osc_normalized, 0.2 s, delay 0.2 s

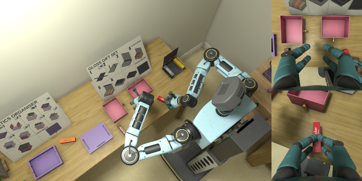R 339 67 50, 54 20 -82, 35 -94 0, 0, tips 19 -5 131, 19 8 131, -19 18 131, -19 -18 131. L 417 258 161, 34 0 -94, 0 -100 1, 32, tips 19 24 131, 19 -25 131, -19 -25 131, -19 25 131. Base. Camera -11 563 1515, 34 -23 -91, -59 -81 -2

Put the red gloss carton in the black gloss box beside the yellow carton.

[0.129, -0.221, 0.053, 0.005, 0.004, -0.079, 1.00, 0.000, 0.017, -0.016, 0.000, -0.024, -0.028, 0.000, -0.027, -0.022, 0.000, 0.027, -0.022, 0.000, 0.000, 0.000, 0.000, 0.000, 0.000, 0.42, 0.000, 0.000, 0.000, 0.000, 0.000, 0.000, 0.000, 0.000, 0.000, 0.000, 0.000, 0.000, 0.000, 0.000, 0.000]
